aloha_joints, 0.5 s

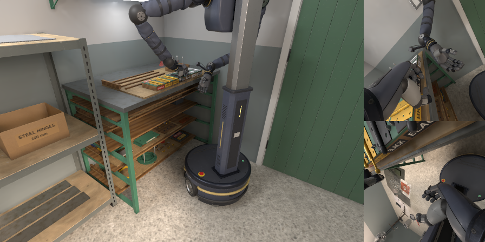R joints 20 17 -86 80 86 -48 60, 121 115 867, -84 54 -3, 23 32 -92, 45, tips 15 17 124, 21 77 125, 4 77 125, -12 78 122, -27 80 109. L joints -9 76 -72 116 59 21 -38, 191 218 911, 23 -26 -94, -45 82 -34, 15, tips 18 -26 107, 17 -67 108, 6 -44 74, -10 -40 66, -22 -39 60. Torso joints 905. Base. Camera -1069 830 1314, 80 -38 -46, -42 -91 1
[-0.154, 1.332, -1.255, 2.021, 1.024, 0.373, -0.658, 0.15, 0.018, -0.026, 0.107, 0.017, -0.067, 0.108, 0.006, -0.044, 0.074, -0.010, -0.040, 0.066, -0.022, -0.039, 0.060, 0.344, 0.297, -1.497, 1.404, 1.499, -0.845, 1.045, 0.47, 0.015, 0.017, 0.124, 0.021, 0.077, 0.125, 0.004, 0.077, 0.125, -0.012, 0.078, 0.122, -0.027, 0.080, 0.109, 0.905, 0.000, 0.000, 0.000]

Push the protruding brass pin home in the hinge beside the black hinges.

[-0.043, 1.348, -1.291, 1.976, 0.885, 0.358, -0.449, 0.16, 0.018, -0.026, 0.107, 0.017, -0.067, 0.108, 0.006, -0.044, 0.074, -0.010, -0.040, 0.066, -0.022, -0.039, 0.060, 0.344, 0.297, -1.496, 1.403, 1.500, -0.845, 1.044, 0.47, 0.015, 0.016, 0.124, 0.021, 0.078, 0.126, 0.004, 0.076, 0.125, -0.012, 0.077, 0.122, -0.027, 0.080, 0.109, 0.905, 0.000, 0.000, 0.000]
